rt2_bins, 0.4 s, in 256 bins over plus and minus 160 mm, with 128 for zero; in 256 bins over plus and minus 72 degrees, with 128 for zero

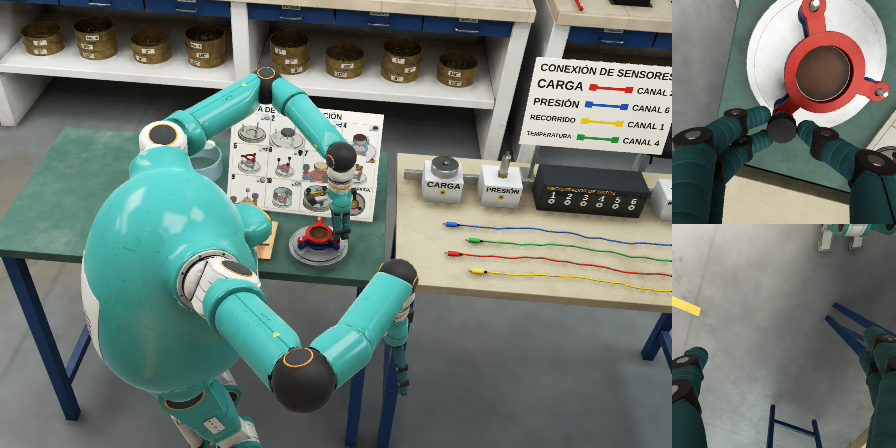R 297 -383 162, 0 0 -100, 0 100 0, 126, tips 0 -75 146, 12 74 147, -12 74 147. L 408 76 89, 0 0 -100, 22 98 0, 20, tips 0 20 145, 12 -19 147, -12 -16 147. Base. Camera -185 -1083 1260, 34 67 -66, 91 -42 4

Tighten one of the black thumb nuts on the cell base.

0 128 128 128 128 128 128 0 128 128 128 128 128 128 128 128 128 128 127 127 128 128 87 249 128 125 127 128 131 127 128 129 127 128 128 128
